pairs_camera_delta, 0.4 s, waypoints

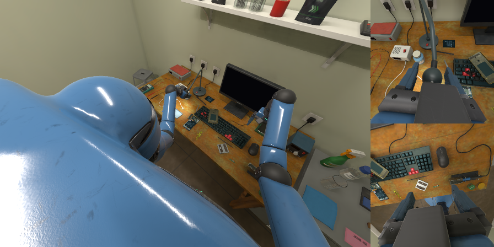R 405 26 689, 0 58 81, 70 58 -41, 94. L 10 -241 971, 44 -16 89, 68 70 -21, 66. Camera 851, 0 -58 -81

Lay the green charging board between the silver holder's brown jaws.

R: position x=-4 y=+8 z=+6 rotation rx=+2.3 ry=-1.6 rz=-4.0 grip=-4 | L: position x=-10 y=+5 z=-21 rotation rx=-0.1 ry=+0.0 rz=+0.0
